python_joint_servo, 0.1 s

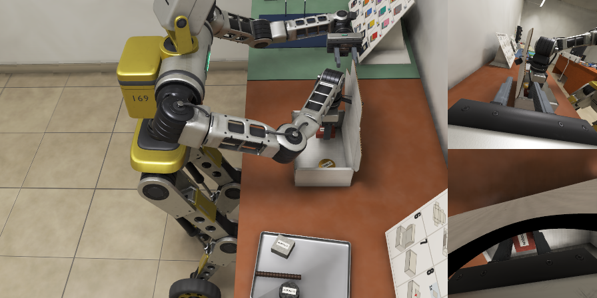R joints 66 -2 -79 66 -116 91 -114, 455 64 59, 0 0 -100, 1 -100 0, 39. L joints 42 32 -13 53 118 -100 93, 519 229 201, 1 -100 -9, -100 -1 -1, 40. Torso joints 388. Base. Camera 298 -1066 1221, -11 67 -74, 99 8 -7
right.servo_j([1.151, -0.037, -1.380, 1.157, -2.033, 1.581, -1.996])
right.gripper.move(0.039)
left.servo_j([0.734, 0.560, -0.223, 0.926, 2.060, -1.739, 1.621])
left.gripper.move(0.040)
torso.move(0.388)
base.move(0.000, 0.000, 0.000)

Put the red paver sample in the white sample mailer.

right.servo_j([1.118, -0.045, -1.407, 1.116, -2.054, 1.526, -2.014])
right.gripper.move(0.028)
